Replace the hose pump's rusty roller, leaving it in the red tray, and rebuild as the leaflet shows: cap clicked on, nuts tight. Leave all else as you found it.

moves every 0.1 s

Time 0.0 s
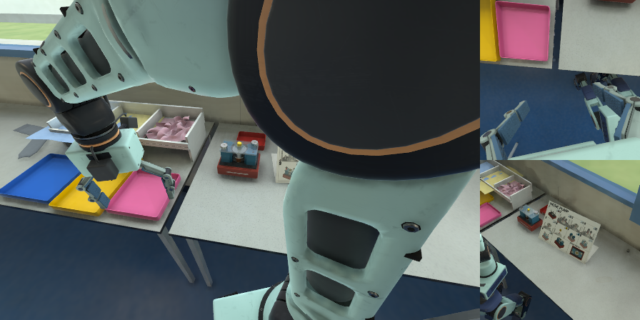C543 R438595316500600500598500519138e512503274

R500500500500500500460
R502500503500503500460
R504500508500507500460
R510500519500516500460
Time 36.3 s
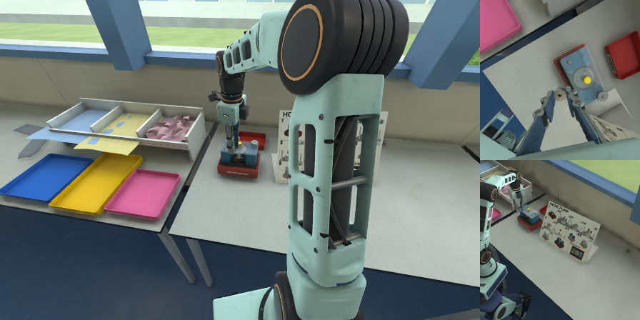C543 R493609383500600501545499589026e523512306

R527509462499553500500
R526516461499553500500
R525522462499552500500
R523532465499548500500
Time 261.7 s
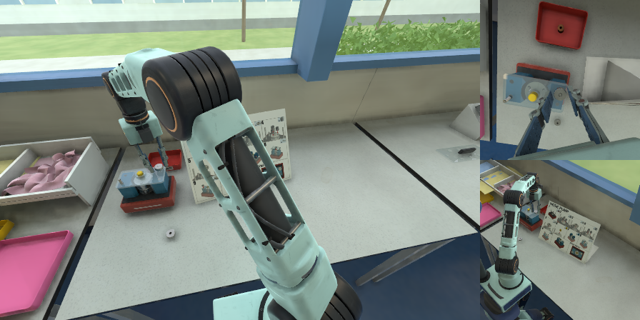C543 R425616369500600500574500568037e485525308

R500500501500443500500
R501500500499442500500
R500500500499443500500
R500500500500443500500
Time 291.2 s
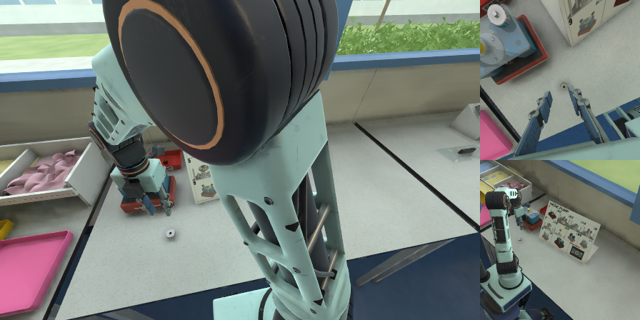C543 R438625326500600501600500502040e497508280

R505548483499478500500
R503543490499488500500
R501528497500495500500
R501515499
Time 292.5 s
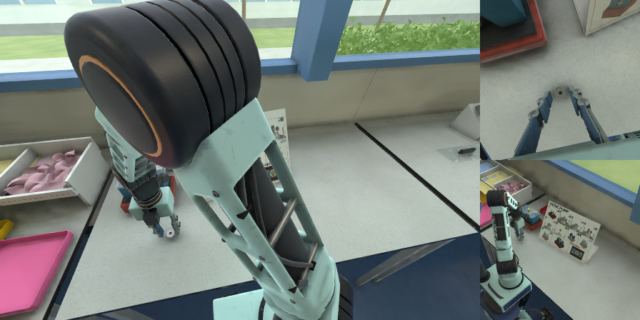C543 R440647323500600500598500518040e487513285

R500508500
hold
hold
R500500500500500500475
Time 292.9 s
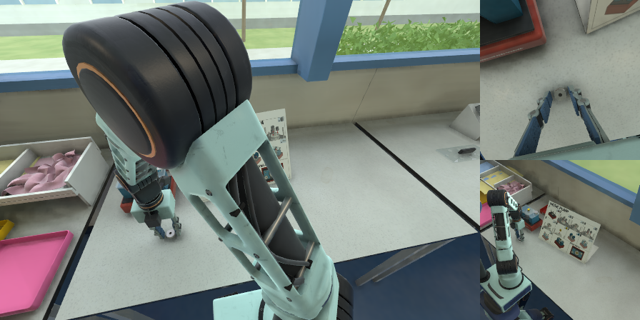C543 R440649323500600500598500518040e486514286

hold
hold
hold
hold
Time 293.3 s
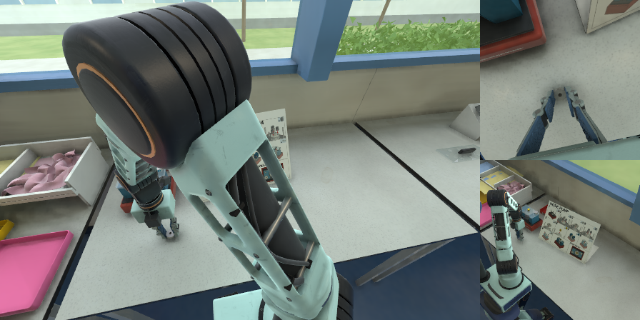C543 R440649322500600500598500518026e486514286

hold
R500498500
R500493500
R500487500
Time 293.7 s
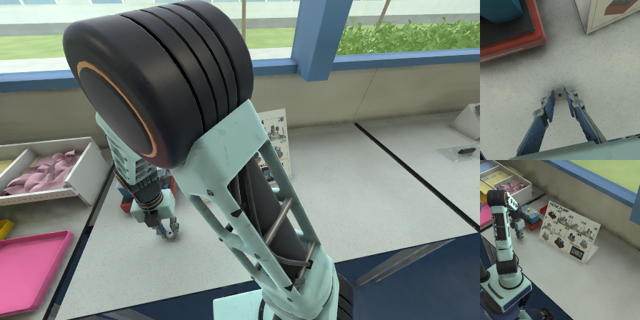C543 R440648322500600500598500518026e487514285

R500484500
R500484500
R500491499
R500497499
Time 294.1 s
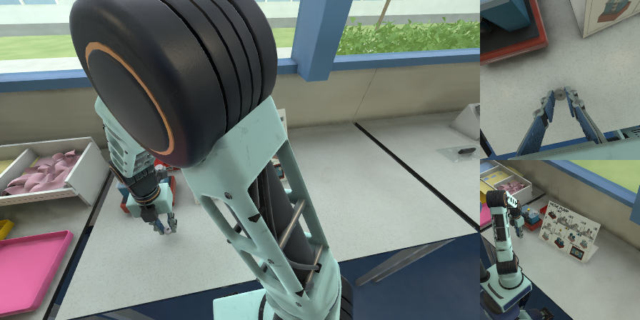C543 R440642322500600500598500519026e490511283

R500500500
hold
R500499500
R500492500
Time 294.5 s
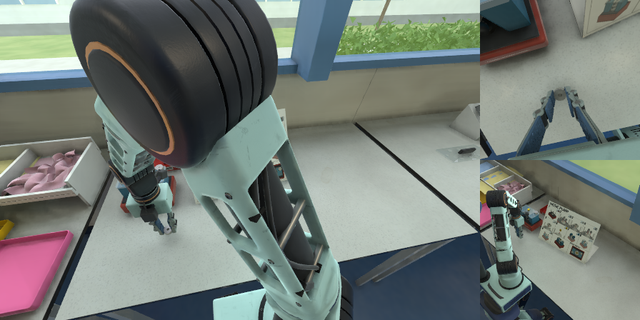C543 R440642322500600500598500519026e490511283

R499482501500498500500
R496467503500491500500
R491456506500482500500
R484452511500468500500
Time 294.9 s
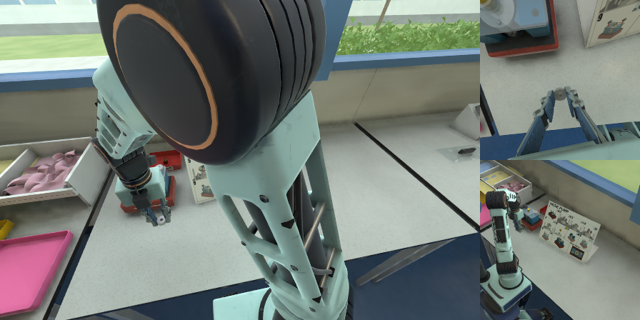C543 R437627324500600500593500537026e496508281

R478455515500454500500
R475465518500446499500
R474475518500444499500
R473483519500444500500
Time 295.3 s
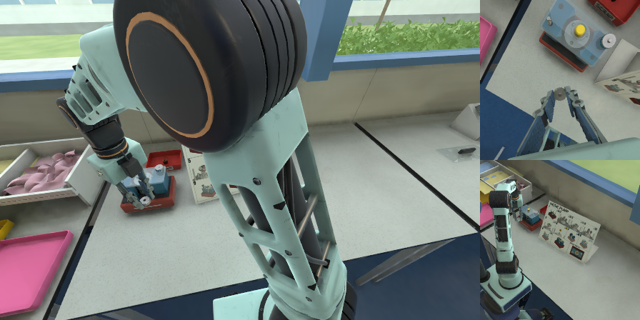C543 R426612332500600500538500593026e495510285

R473487519500444500500
R474491518500445500500
R473493519500443500500
R473496519500444500500e482517520
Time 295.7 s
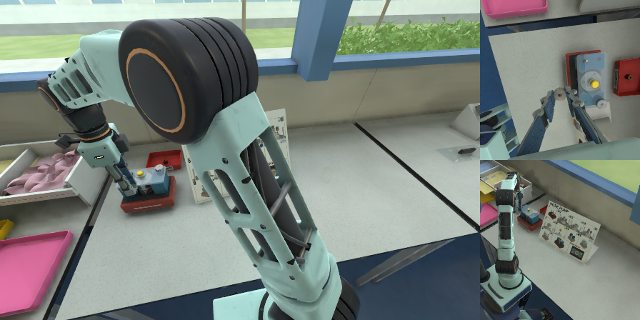C543 R414609340501600499457501590026e488516295

R473498518500444500500
R473499517500444501500
R474500518500445501500
R475501518500447501500
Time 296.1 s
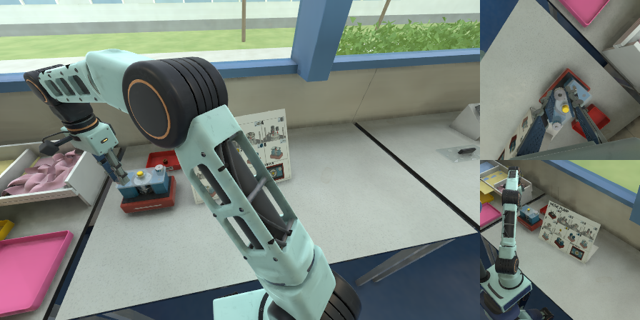C543 R403608347500600499404501529026e480526304

R476504517500450500500
R483506512501463500500
R490507507501477501500
R495503502500490501500
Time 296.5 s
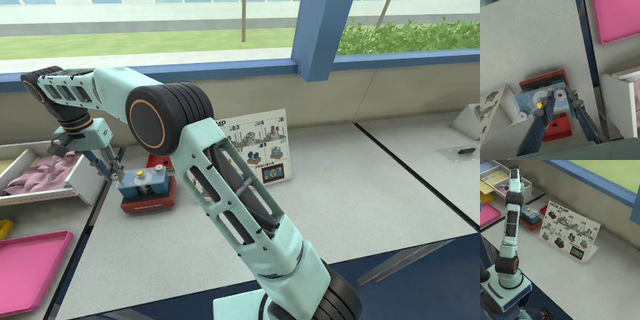C543 R397611352500600500402500482026e474535311

hold
R500500500500500500500
hold
R500500500
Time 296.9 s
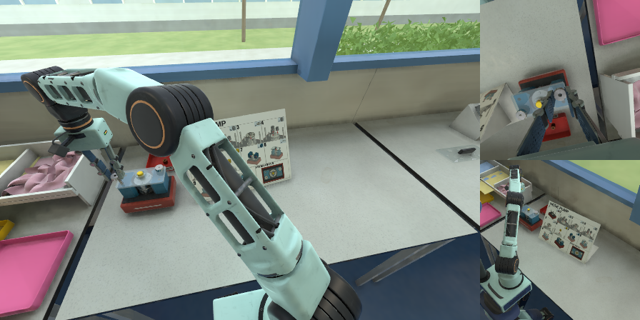C543 R396611352500600500402500481026e474535311

R500504501
R500507502
R500508502
R500508501
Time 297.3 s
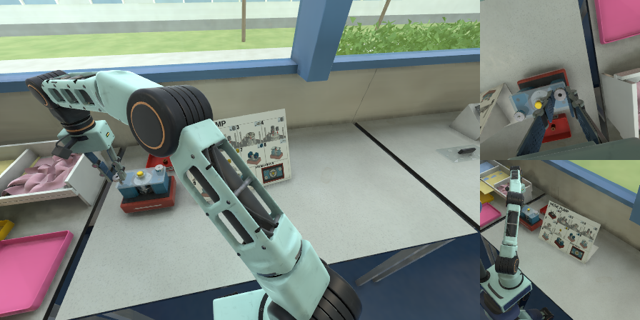C543 R396613353500600500402500481026e474536312

R500509500
R500509500
R499507500
R499504499
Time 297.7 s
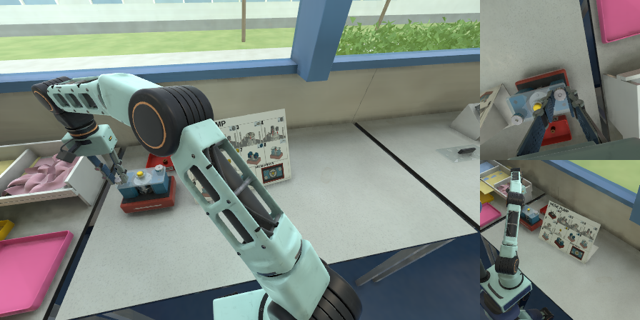C543 R396616353500600500402500481026e474536312

hold
hold
R499503499500509500500
R499503499500521500500
R499503499500537500500
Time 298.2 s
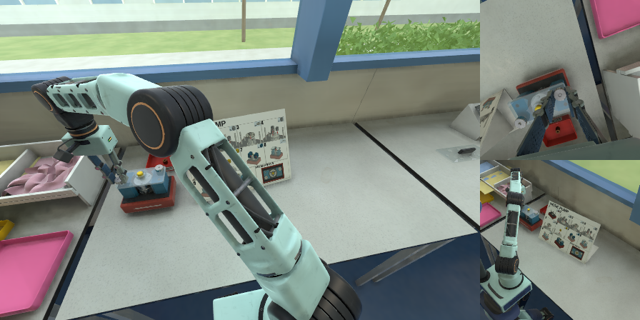C543 R396616353500600500400500496026e474536312

R499503499500549500500
R499503499500555500500
R499502499500558500500
R499502499500559500500
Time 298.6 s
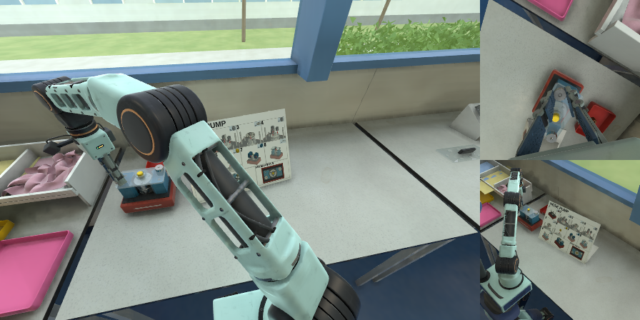C543 R396616353500600500426500567026e472536309

R499502499501558500500
R500502499501559500500
R500501499501559501500
R500501499500559501500e493499488
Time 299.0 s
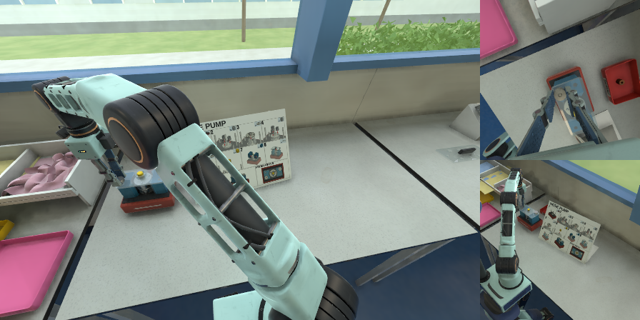C543 R397616353500600500503500600026e470535305

R500501499500558500500
R500501499500558500500
R500501499500558500500
R500500499500557500500
